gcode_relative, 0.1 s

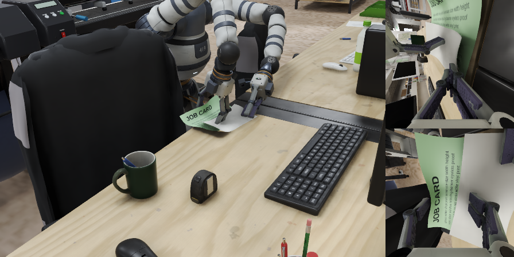R 318 -304 29, -33 3 -94, 94 -9 -34, 85. L 420 -223 17, 9 -89 -45, -6 45 -89, 0. Camera 982 -1301 594, -53 71 -46, 81 58 -4

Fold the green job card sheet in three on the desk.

T1 G91 G1 X-2.0 Y0.4 Z-4.6 A-0.6 B-4.4 C0.1 S114.2
